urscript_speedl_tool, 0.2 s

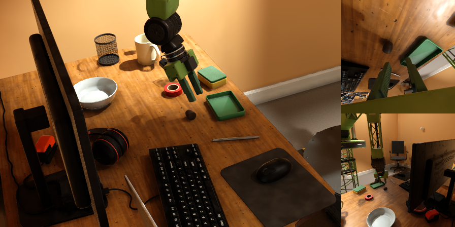R 3 862 1307, 34 91 -23, 50 2 86, 36. Base. Camera 930, -5 57 82, 100 9 0

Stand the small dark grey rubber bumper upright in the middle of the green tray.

speedl(in_tool([0.020, -0.029, -0.003, 0.29, -0.43, 0.45]), a=5)
rq_move(156)
set_base([0.000, 0.000, 0.00])
